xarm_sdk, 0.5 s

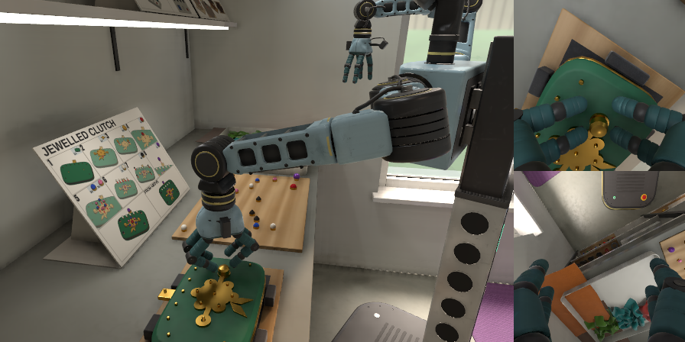R 365 -248 327, 0 0 -100, 0 100 0, 112, tips 19 -66 131, 19 66 131, -19 66 131, -19 -66 131. L 240 598 58, 0 0 -100, -51 -86 0, 22, tips 19 19 109, 19 -19 109, -19 -20 109, -19 19 109. Base. Camera -167 1001 476, 58 -73 -36, -78 -62 0
right.set_servo_cartesian([364.8, -247.6, 327.2, 180.0, -0.1, -180.0])
right.set_gripper_position(850)
right.move_thumb(18.6, -65.8, 131.2)
right.move_index(18.6, 65.7, 131.2)
right.move_middle(-18.6, 65.7, 131.2)
right.move_ring(-18.6, -65.7, 131.2)
left.set_servo_cartesian([239.6, 598.1, 57.5, 179.9, 0.0, -30.7])
left.set_gripper_position(169)
left.move_thumb(18.6, 19.3, 108.9)
left.move_index(18.6, -19.2, 109.2)
left.move_middle(-18.6, -19.6, 108.8)
left.move_ring(-18.6, 19.0, 109.2)
base.move(0.0, 0.0, 0.0)

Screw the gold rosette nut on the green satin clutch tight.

right.set_servo_cartesian([364.8, -247.5, 327.1, 179.9, -0.1, -180.0])
left.set_servo_cartesian([237.2, 619.5, 57.6, 180.4, -0.2, 40.5])
left.set_gripper_position(170)
left.move_index(18.6, -19.6, 108.9)
left.move_middle(-18.6, -18.6, 108.8)
left.move_ring(-18.6, 19.0, 108.5)
base.move(-0.1, 0.1, 0.0)
